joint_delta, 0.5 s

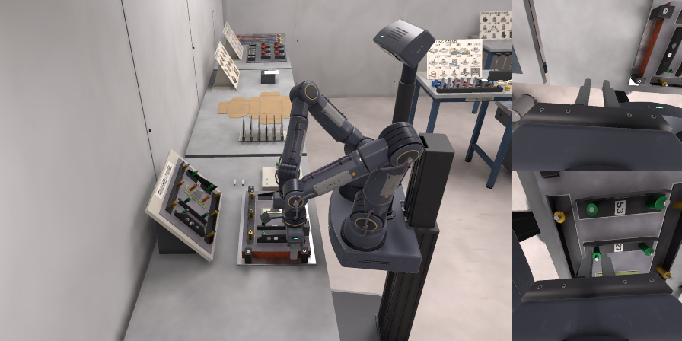R joints -23 50 22 111 -48 46 -17, 343 41 941, 1 0 -100, 99 13 1, 15. L joints -14 -5 -33 121 -26 60 1, 299 356 1074, 0 0 -100, 13 -99 0, 22. Torso joints 591. Base. Camera 255 1279 1966, 14 -83 -54, -99 -15 -3

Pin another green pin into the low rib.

R502501500502501499498485 L500499500500500501500500 B500500500
